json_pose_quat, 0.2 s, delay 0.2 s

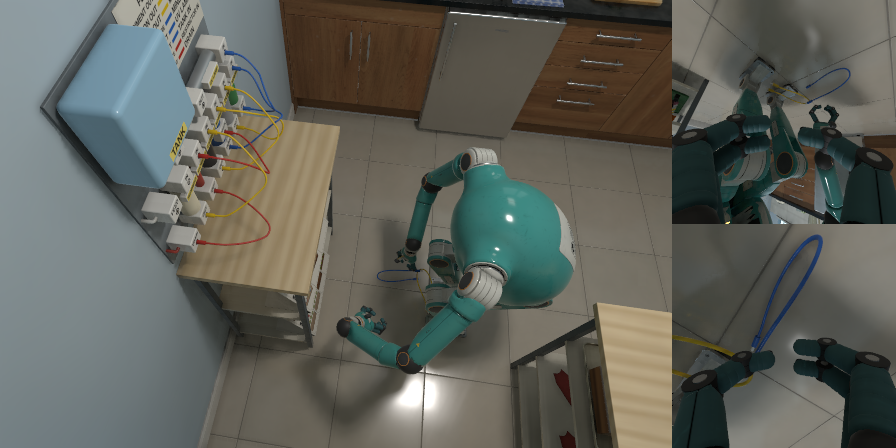R 254 -156 131, 0 0 -100, 65 -76 0, 17, tips 0 -18 129, 12 17 131, -12 17 131. L 377 211 361, -54 -46 -71, 71 -70 -9, 26, tips 0 22 129, 12 -21 130, -12 -21 130. Base. Camera 475 748 2109, 7 -48 -88, -99 -15 0
{"right": {"position": [0.254, -0.156, 0.131], "rotation": [0.002, 0.937, 0.349, 0.000], "gripper": 0.017, "thumb": [0.000, -0.018, 0.129], "index": [0.012, 0.017, 0.131], "middle": [-0.012, 0.017, 0.131]}, "left": {"position": [0.377, 0.211, 0.361], "rotation": [0.108, 0.845, 0.374, -0.366], "gripper": 0.026, "thumb": [0.000, 0.022, 0.129], "index": [0.012, -0.021, 0.130], "middle": [-0.012, -0.021, 0.130]}, "base": [0.000, 0.000, 0.000]}

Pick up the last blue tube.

{"right": {"position": [0.246, -0.150, 0.128], "rotation": [0.006, 0.976, 0.219, -0.003], "thumb": [0.000, -0.017, 0.130]}, "left": {"index": [0.012, -0.021, 0.131]}}
